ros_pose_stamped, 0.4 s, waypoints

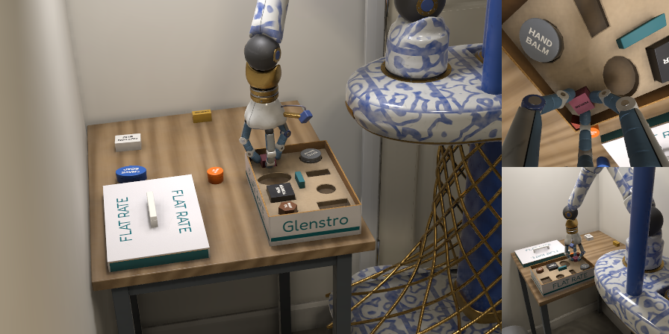R 435 116 66, -1 -2 -100, 87 50 -2, 27, tips 0 -26 146, 14 7 146, -19 11 146. Base. Camera 716 1692 959, -13 -86 -50, -98 18 -5
pose: {position: {x: 0.4354, y: 0.1164, z: 0.0664}, orientation: {x: 0.499, y: 0.866, z: -0.012, w: 0.002}}
gripper: {position: 0.0266}
thumb: {thumb_x: 0.0000, thumb_y: -0.0260, thumb_z: 0.1463}
index: {index_x: 0.0142, index_y: 0.0073, index_z: 0.1462}
middle: {middle_x: -0.0191, middle_y: 0.0108, middle_z: 0.1461}
base: {forward: 0.0000, left: 0.0000, turn_left: 0.000}

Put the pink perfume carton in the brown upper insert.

pose: {position: {x: 0.4356, y: 0.1163, z: 0.0660}, orientation: {x: 0.500, y: 0.866, z: -0.012, w: 0.001}}
gripper: {position: 0.0308}
thumb: {thumb_x: 0.0000, thumb_y: -0.0282, thumb_z: 0.1465}
index: {index_x: 0.0166, index_y: 0.0085, index_z: 0.1462}
middle: {middle_x: -0.0215, middle_y: 0.0119, middle_z: 0.1461}
